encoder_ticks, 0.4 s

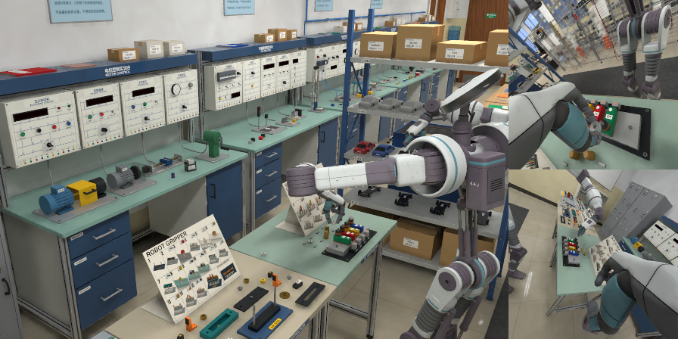R joints 108 74 -96 97 125 -72 -62, 597 -401 383, 0 0 -100, 17 99 0, 22, tips 24 29 133, 25 88 135, 9 54 92. L joints 87 61 -99 107 116 -61 -79, 507 228 147, 0 1 -100, 38 93 1, 8, tips 21 -37 153, 24 -77 155, 9 -55 79. Torso joints 557. Base. Camera -1104 1653 1169, 81 -49 -34, -52 -86 0
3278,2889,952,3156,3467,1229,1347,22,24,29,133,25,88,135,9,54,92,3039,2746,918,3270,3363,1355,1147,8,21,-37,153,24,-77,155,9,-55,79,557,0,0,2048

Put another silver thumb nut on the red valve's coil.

3277,2889,951,3157,3467,1230,1347,22,25,29,133,25,88,135,9,54,92,3029,2685,916,3272,3338,1399,1216,0,23,-55,148,27,-60,149,9,-55,79,558,0,0,2048
